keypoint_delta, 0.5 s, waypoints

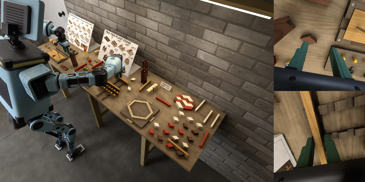R -154 1041 1106, 0 100 0, -66 0 -76, 22. L -670 962 1383, 0 100 0, -76 0 65, 44. Base. Camera 1076, 0 74 67, 100 0 0

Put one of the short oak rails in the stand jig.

R501500500488500484516500516 L500500499500499500500499499 B500500500
